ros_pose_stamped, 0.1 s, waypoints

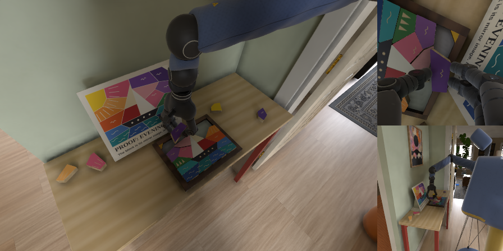R 639 -21 69, 3 2 -100, 76 65 3, 30, tips 0 -26 177, 15 26 179, -15 25 178. Base. Camera 249 84 629, 57 -21 -80, -26 -96 7
pose: {position: {x: 0.6388, y: -0.0212, z: 0.0686}, orientation: {x: 0.416, y: 0.909, z: 0.014, w: 0.009}}
gripper: {position: 0.0295}
thumb: {thumb_x: 0.0000, thumb_y: -0.0263, thumb_z: 0.1767}
index: {index_x: 0.0152, index_y: 0.0264, index_z: 0.1786}
middle: {middle_x: -0.0152, middle_y: 0.0251, middle_z: 0.1778}
base: {forward: 0.0000, left: 0.0000, turn_left: 0.000}

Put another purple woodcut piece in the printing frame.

pose: {position: {x: 0.6382, y: -0.0213, z: 0.0635}, orientation: {x: 0.503, y: 0.864, z: 0.013, w: 0.013}}
gripper: {position: 0.0157}
thumb: {thumb_x: 0.0000, thumb_y: -0.0178, thumb_z: 0.1740}
index: {index_x: 0.0152, index_y: 0.0187, index_z: 0.1758}
middle: {middle_x: -0.0152, middle_y: 0.0212, middle_z: 0.1769}
base: {forward: 0.0001, left: 0.0002, turn_left: 0.000}
